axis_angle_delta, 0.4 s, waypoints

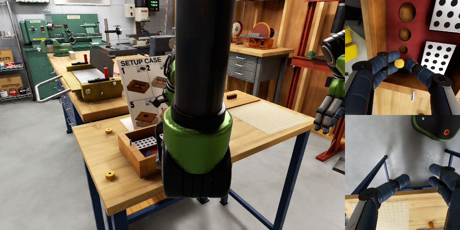R 412 -224 130, 0 0 -100, -50 87 0, 31, tips 0 3 139, 12 51 147, -12 51 147. L 464 227 74, -17 -10 -98, 85 49 -20, 6, tips 0 10 145, 12 -13 147, -12 -13 147. Base. Camera -178 260 427, 91 -2 -41, -2 -100 0

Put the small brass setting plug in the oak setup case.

right gripper: 3.1; thumb: 0.0 0.1 -0.1; index: 0.0 0.0 0.0; middle: 0.0 0.1 0.0
left position: -0.1 0.2 -0.5; rotation: -0.02 1.00 -0.02 0.5; gripper: 0.0; thumb: 0.0 -1.7 -0.7; index: 0.0 1.4 -0.6; middle: 0.0 1.6 -0.6
base: 0.0 0.0 0.0
